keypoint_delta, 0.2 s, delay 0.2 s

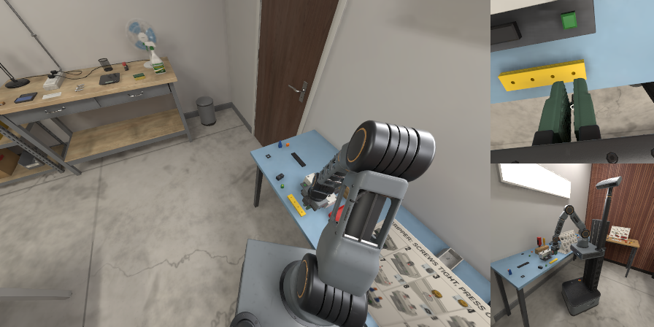R 296 714 334, 0 100 0, 43 0 -90, 8. Base. Camera 1617, 0 77 63, 100 0 0

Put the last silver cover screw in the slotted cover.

R569449509504500492497500506 B500500500
